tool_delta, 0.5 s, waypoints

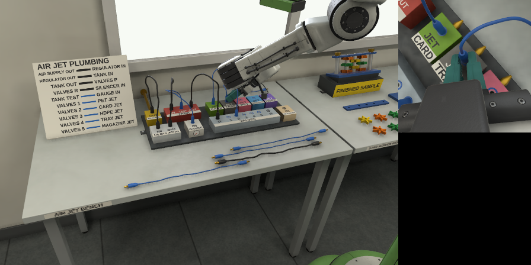R 155 688 1262, -67 73 12, 21 3 98, 13. Base. Camera 755, 1 57 82, 100 -2 0

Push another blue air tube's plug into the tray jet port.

R500499499500500501515 B500500500
